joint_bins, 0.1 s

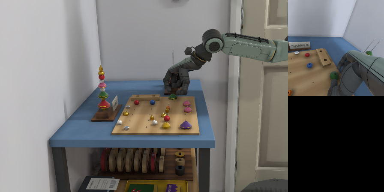R joints -21 -11 114 -25 -71 69, 511 94 789, 20 24 -95, 76 -65 0, 24, tips 23 27 129, 22 86 131, 8 52 89, -13 49 80. Torso joints 655. Base. Camera 276 1308 1155, 27 -92 -29, -96 -27 -4

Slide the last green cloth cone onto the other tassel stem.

129 129 125 128 130 128 52 128 128 128 128 128 128 128 128 128 128 128 128 128 128 128 128
